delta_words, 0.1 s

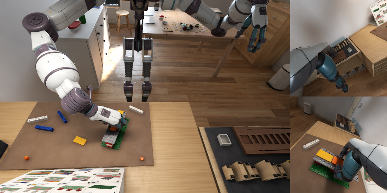R -119 663 382, 6 99 10, 98 -4 -21, 13, tips 24 34 133, 26 81 135, 9 54 86. L 552 336 721, 0 100 0, -6 0 100, 119, tips 21 13 152, 30 -130 154, 6 -130 154. Base. Camera 748, 4 74 67, 100 -6 0

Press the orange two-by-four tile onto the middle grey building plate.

R down 3 away 1 close 3t501501500i500498499m500500500 L right 0
